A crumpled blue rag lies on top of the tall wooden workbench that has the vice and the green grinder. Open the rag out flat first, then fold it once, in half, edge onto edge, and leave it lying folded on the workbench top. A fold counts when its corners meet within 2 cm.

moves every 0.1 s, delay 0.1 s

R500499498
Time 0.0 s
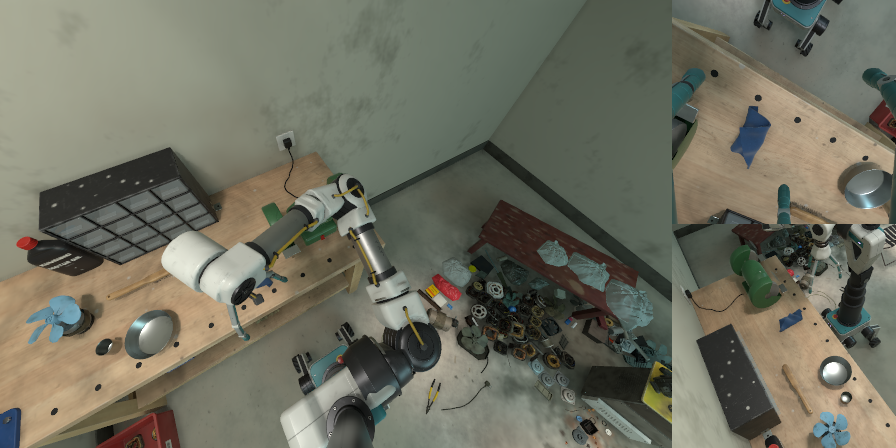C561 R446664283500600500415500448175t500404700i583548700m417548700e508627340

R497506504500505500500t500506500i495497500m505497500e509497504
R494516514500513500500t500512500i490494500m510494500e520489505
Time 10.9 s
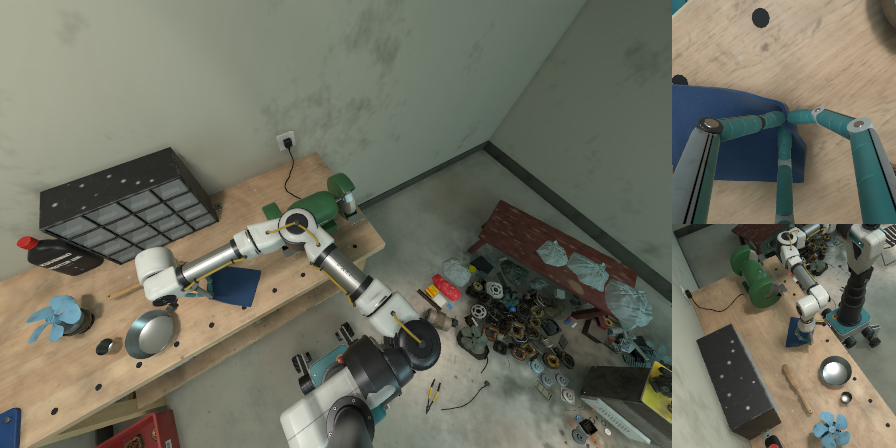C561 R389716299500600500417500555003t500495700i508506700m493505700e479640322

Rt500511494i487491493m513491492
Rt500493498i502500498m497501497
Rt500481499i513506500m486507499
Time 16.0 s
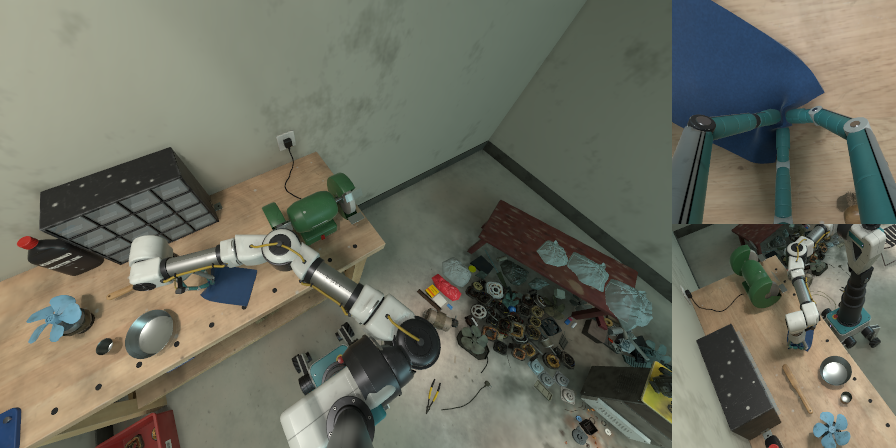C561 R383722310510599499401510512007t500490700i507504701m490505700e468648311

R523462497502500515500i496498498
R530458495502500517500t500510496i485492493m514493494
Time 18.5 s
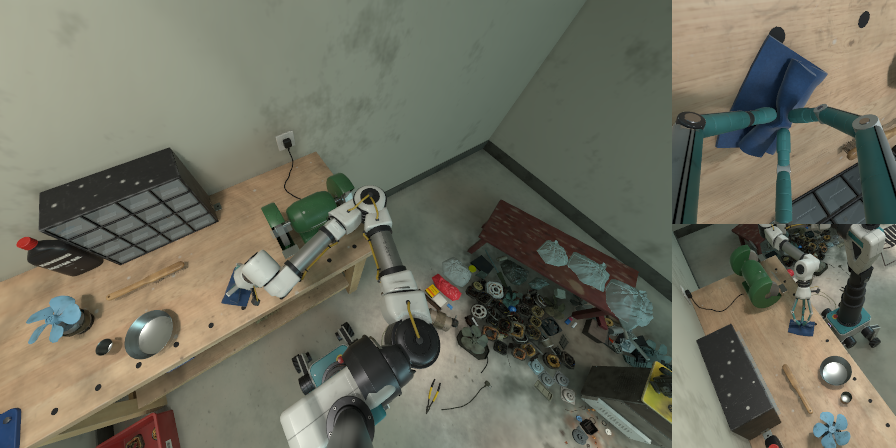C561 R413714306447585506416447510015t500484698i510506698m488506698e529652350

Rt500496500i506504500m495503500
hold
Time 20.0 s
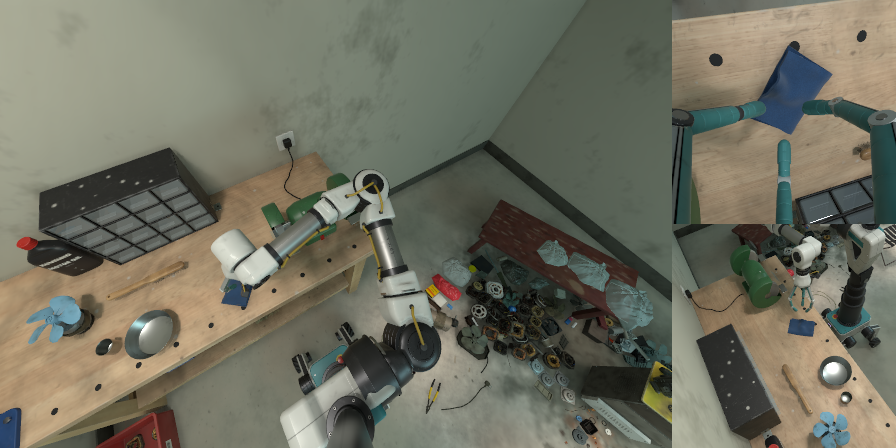C561 R424693305475597504404475512045t500471699i525514699m475515699e523628346

hold
hold
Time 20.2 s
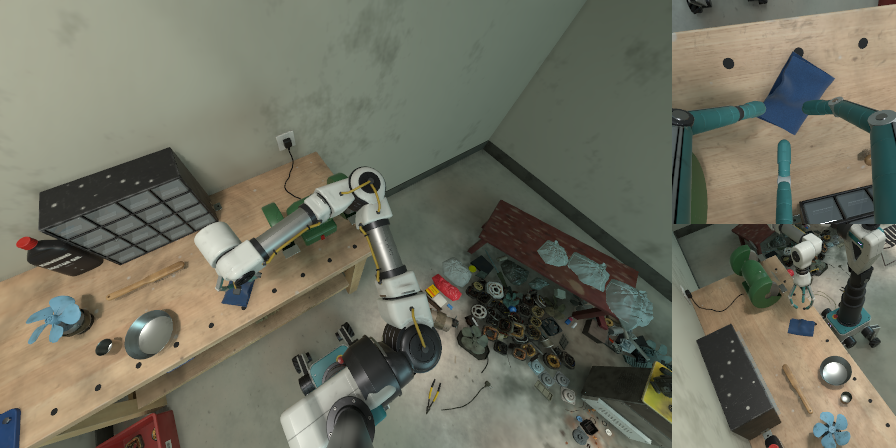C561 R425689305481598502402481512045t500471699i525514699m475515699e520624344

hold
hold
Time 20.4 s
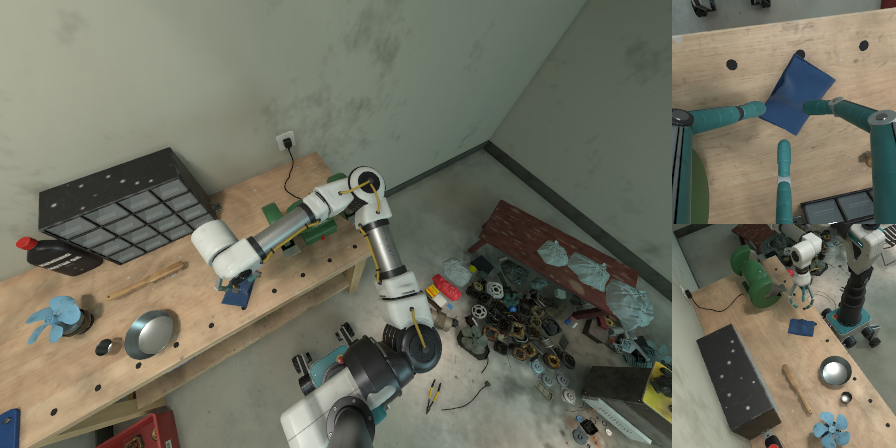C561 R425688304484599502402484511045t500471699i525514699m475515699e520623343

R496513498500500498500t500502500i498499500m502499500
R493527498500500495500t500508500i493496500m506496500
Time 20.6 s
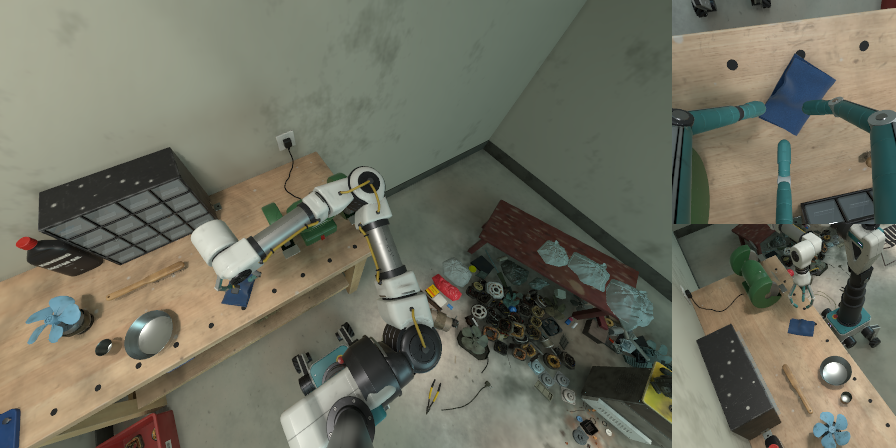C561 R425688304484599502402484511045t500471699i525514699m475515699e520623343

R489542499500500492500t500512500i490495500m510494500
R486550499499500490500t500512500i490495500m510494500
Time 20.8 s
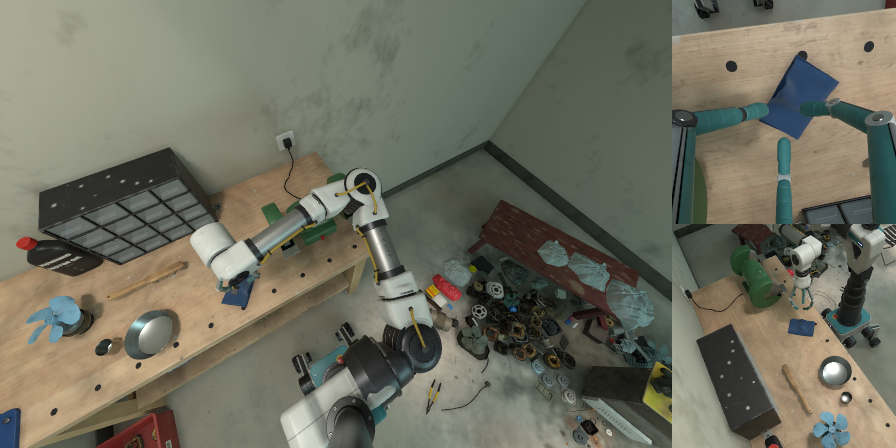C561 R424693304487599501402486511035t500477699i521512699m479512699e518625343

R486550499499501490500t500502499i497499499m502499499
R487547499499501491500t500509497i488493496m512493496e473521494
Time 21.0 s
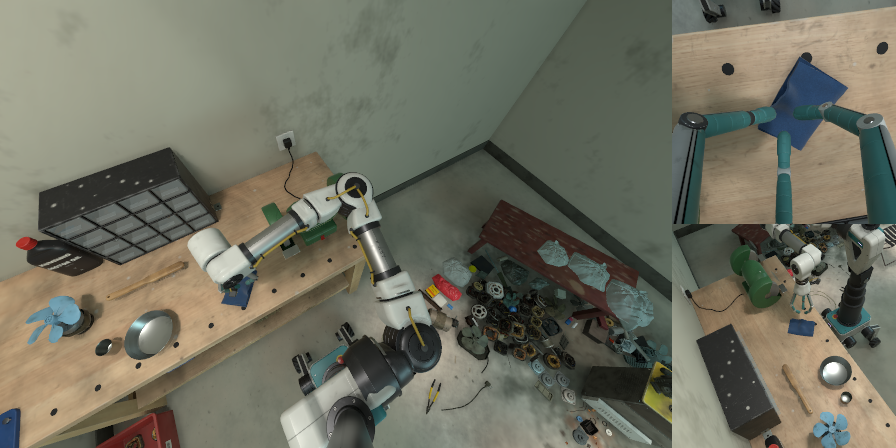C561 R422701304492600501401492512020t500485699i514509699m485508699e513628342

R491540499500500493500t500503500i497498500m503498500
R494534499t500505499i493496498m507496498
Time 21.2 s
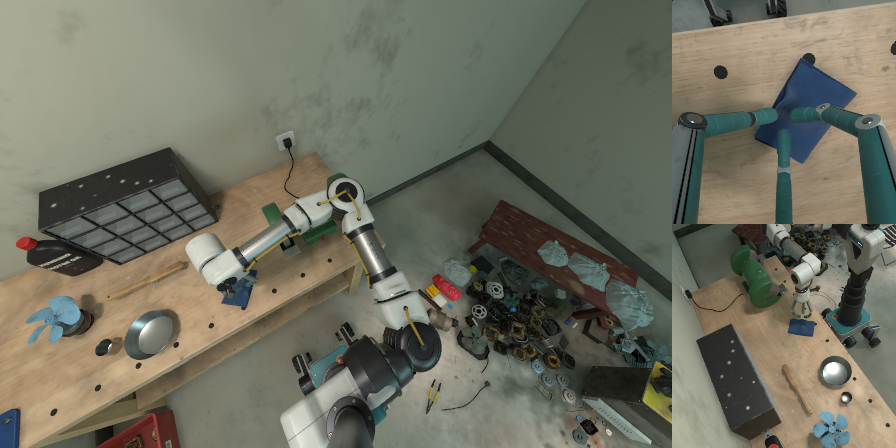C561 R421709304497600500401497512009t500488697i509505697m490506697e508632341

R497529498t500497502i503502502m496502502
R498526499t500503499i496498499m504498499
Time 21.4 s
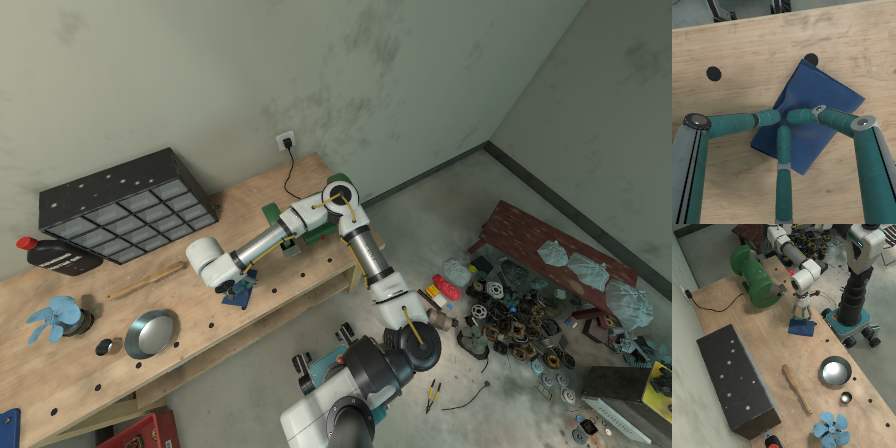C561 R420714305500600500401500512007t500489698i508505697m492505697e505635341

R499518499t500510497i488493496m512493496
Rt500500501i500500501m500500501
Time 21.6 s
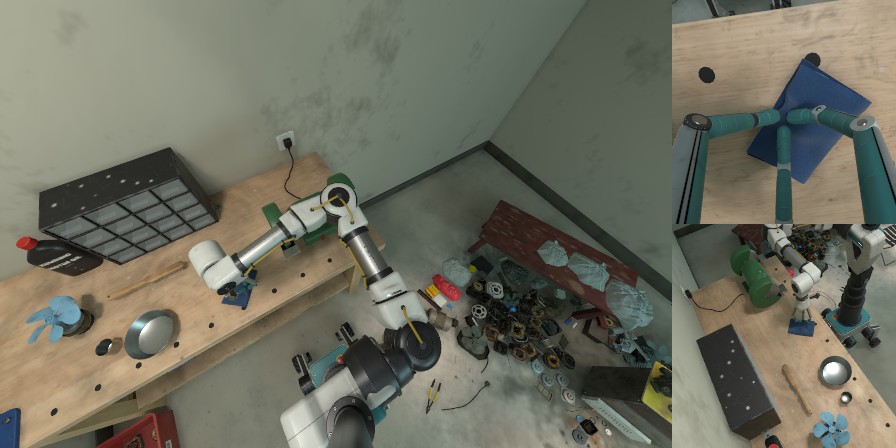C561 R420718305500600500401500512005t500490698i507504697m492504697e505637341

Rt500494503i507504503m494504503
hold
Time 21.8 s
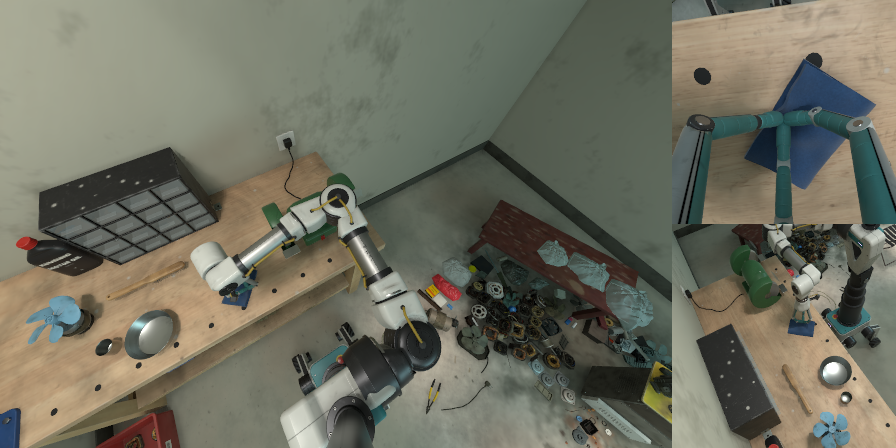C561 R420720305500600500401500512003t500491698i506503698m493504698e504638341

Rt500498500
hold
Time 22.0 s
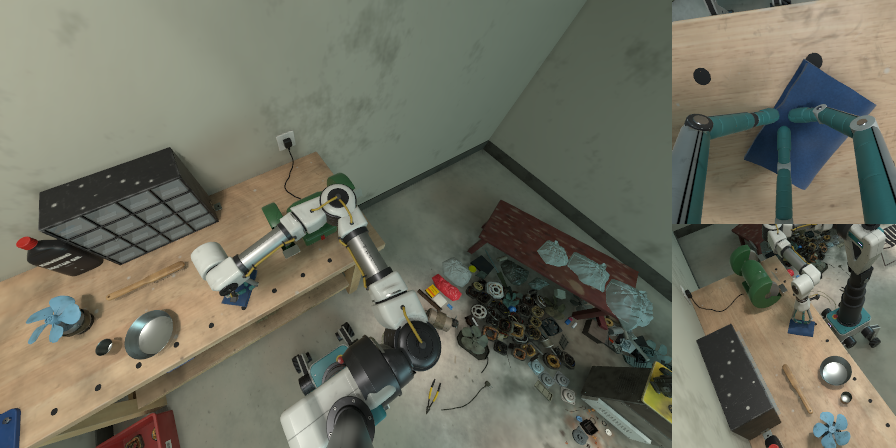C561 R420720305500600500401500512013t500487699i511507700m489506699e504638341

R500497499t500498500i502501500m498501500
R500485499t500492500i507504500m493504500
R501471498t500487500i511506500m489506500
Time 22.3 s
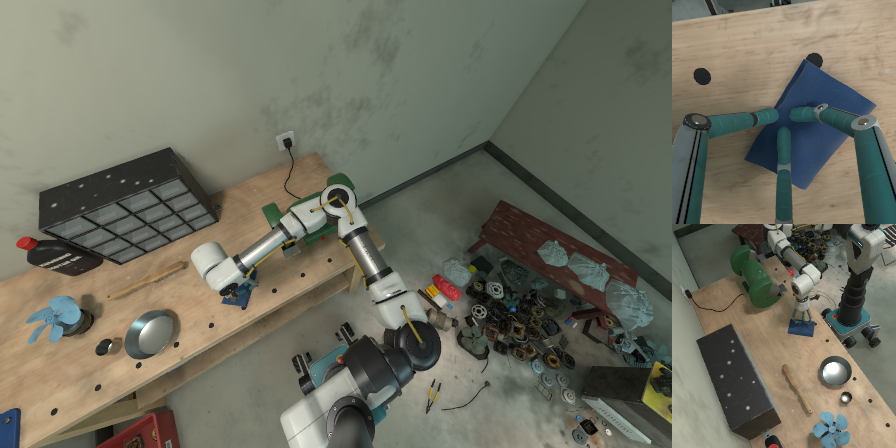C561 R420720305500600500401500512014t500487699i512507700m489507699e504638341

R506456498t500484500i514508500m486508500
R512447497t500488500i511506500m489506500e513471499
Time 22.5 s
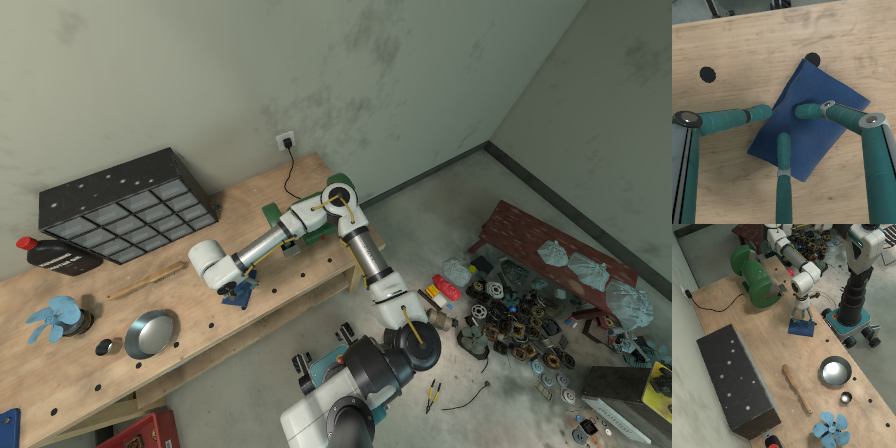C561 R420715305500600500401500512034t500476699i520512700m480511699e505637341

R517442496m493504500
R519441496
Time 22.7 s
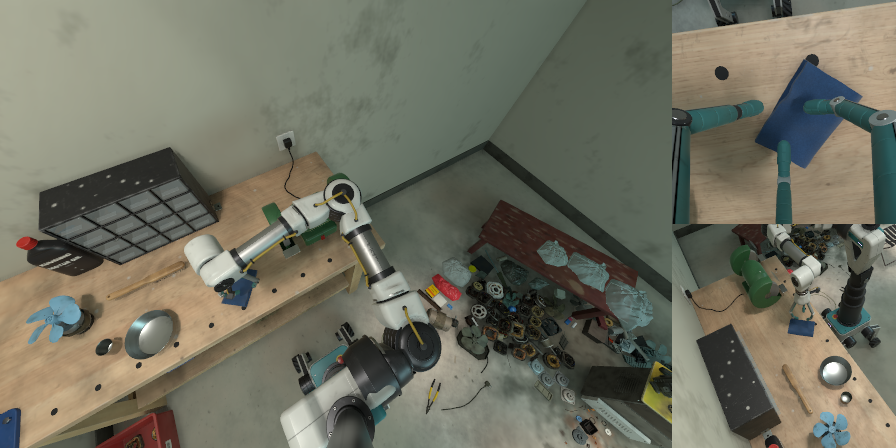C561 R422707305500600501401499512051t500468700i528516700m473516699e507633341

R518447496
R515456497
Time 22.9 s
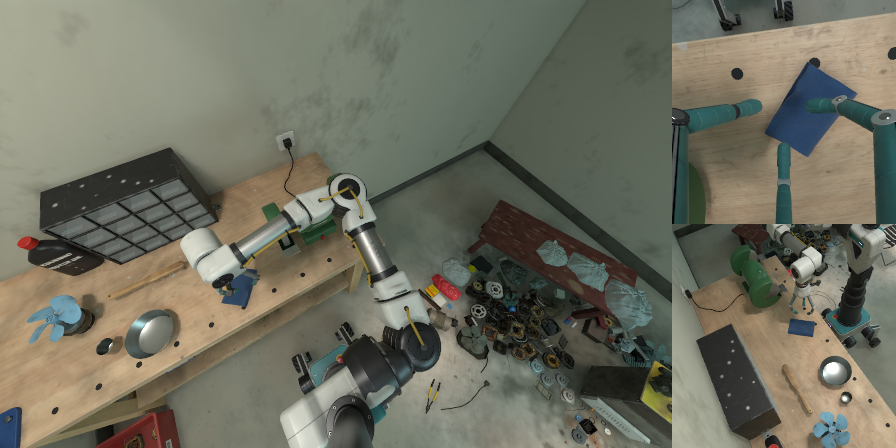C561 R425698305499600501401499512053t500467699i529516700m471517699e509628341

R510471497
hold
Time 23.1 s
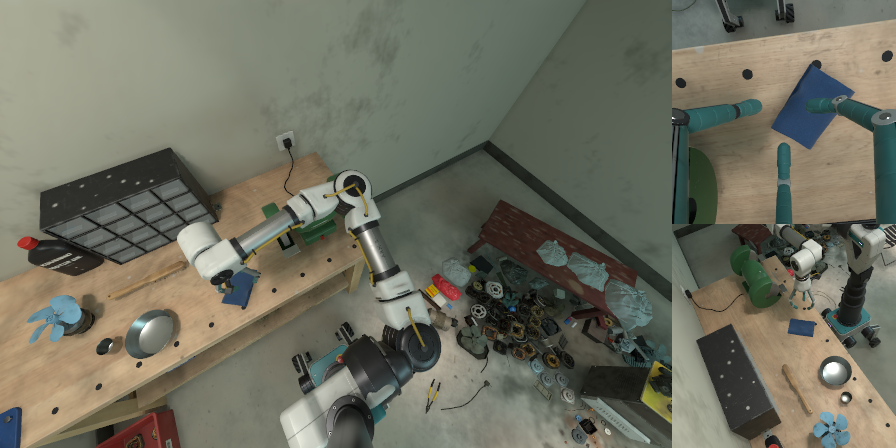C561 R427691304499600500401499512054t500467699i529516700m471517699e511624341

R501493498
hold
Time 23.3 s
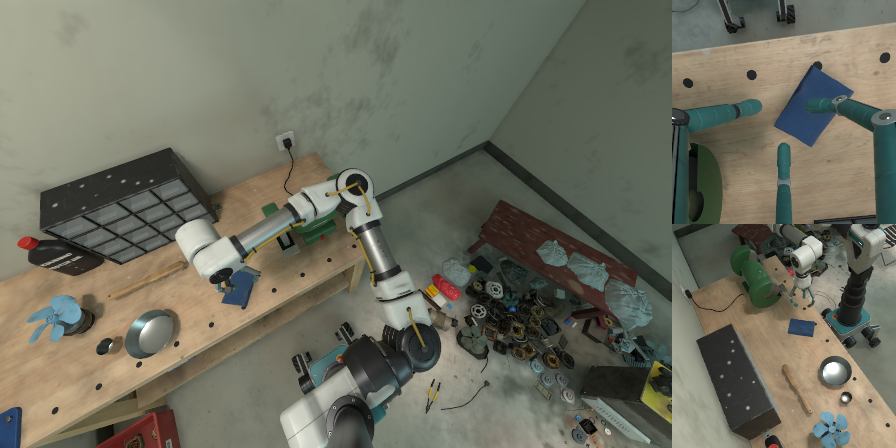C561 R428689304499600501401499512054t500467699i529516700m471517699e512623341

hold
hold
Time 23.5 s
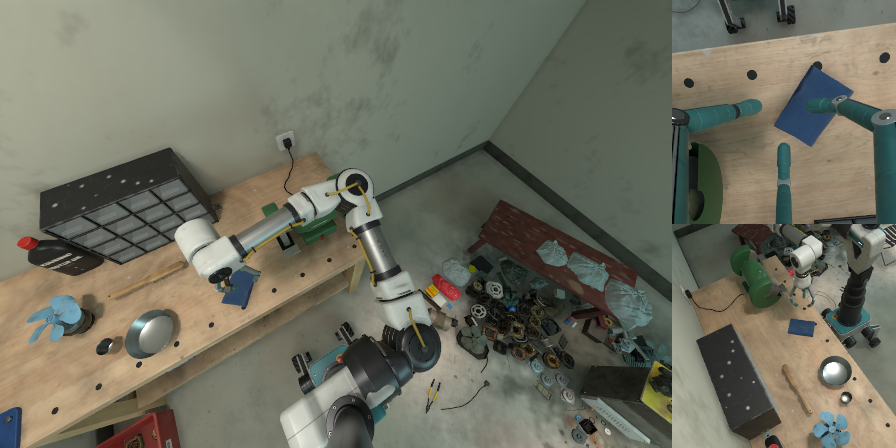C561 R428689304500600500401500512054t500467699i529516700m471517699e512623340

hold
hold
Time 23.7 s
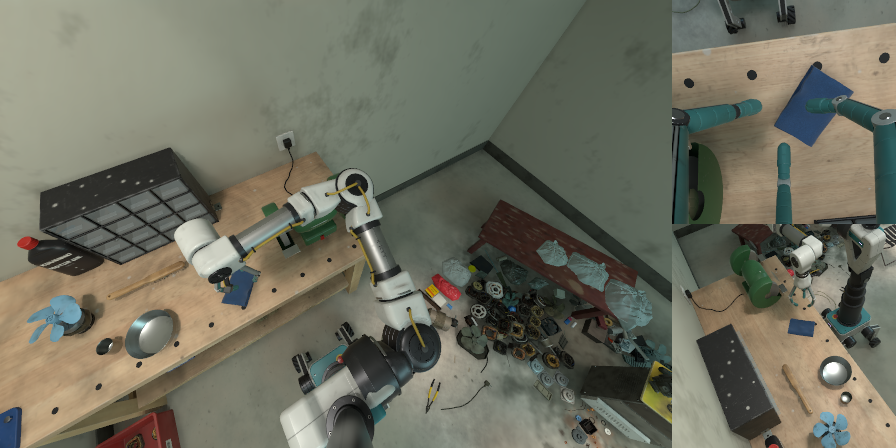C561 R428689304500600500401500512054t500467699i529516700m471517699e512622340

hold
hold
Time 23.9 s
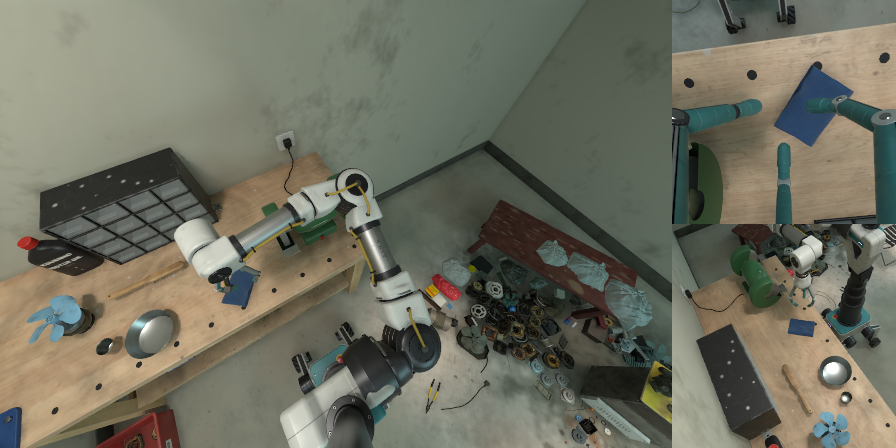C561 R428689304500600500401500512054t500467699i529516700m471517699e512622340

hold
hold
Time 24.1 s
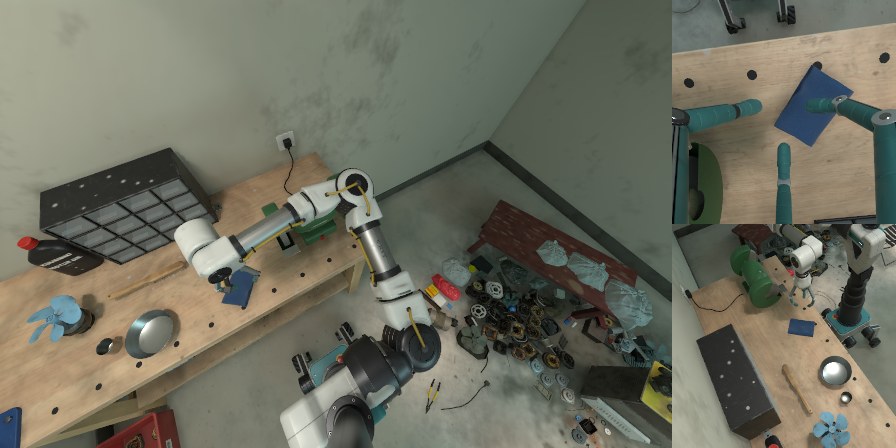C561 R428689304500600500401500512054t500467699i529516700m471517699e512622340

done
